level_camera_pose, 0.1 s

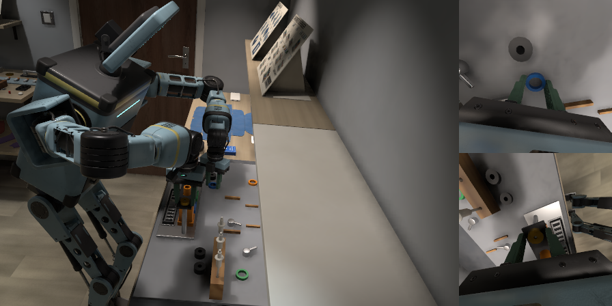R -83 677 942, 0 100 0, -99 0 17, 41. L 1 808 1248, 0 100 -1, 89 0 -45, 37. Base. Camera 831, 4 47 88, 100 -8 0
R479669485500600500401500517041 L500702562500600499589500455037 B500500500

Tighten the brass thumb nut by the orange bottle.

R479669485500600500403500478041 L500702562500600499589500455027
